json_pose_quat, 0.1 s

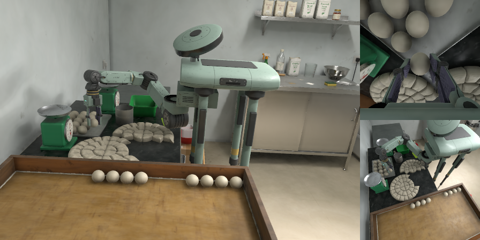R 670 -35 71, -2 12 -99, -70 -71 -8, 44. Base. Camera 216 1521 717, -1 -93 -36, -100 -1 6
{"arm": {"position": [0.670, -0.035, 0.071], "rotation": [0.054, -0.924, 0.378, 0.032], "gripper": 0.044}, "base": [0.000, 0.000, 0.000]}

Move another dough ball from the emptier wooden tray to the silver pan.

{"arm": {"position": [0.670, -0.030, 0.048], "rotation": [0.054, -0.924, 0.376, 0.029], "gripper": 0.043}}
